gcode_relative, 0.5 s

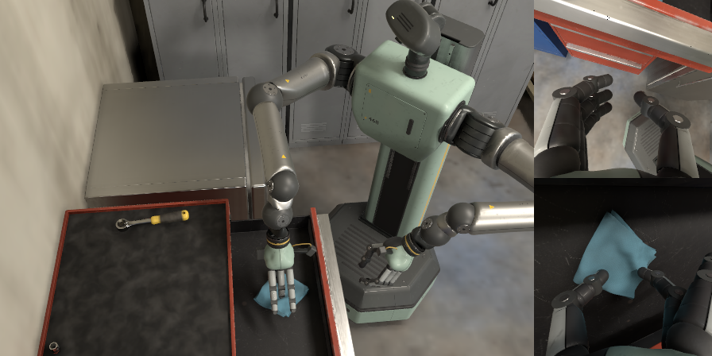R 686 32 40, 24 25 -94, 66 67 35, 40, tips 0 -30 145, 23 102 130, 0 28 147, -23 100 131. L 502 188 44, 46 -45 -76, -58 -80 13, 30, tips 0 25 145, 23 -23 146, 0 -23 146, -23 -23 146. Camera 1232 466 1339, -48 -42 -77, -65 76 -1

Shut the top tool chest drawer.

T1 G91 G1 X0.3 Y0.0 Z5.3 A0.0 B0.0 C0.0 S40.1
T1 M100 (middle) 0.0 -0.9 -0.3
T2 G91 G1 X0.0 Y0.0 Z0.0 A0.0 B0.0 C0.0 S29.8
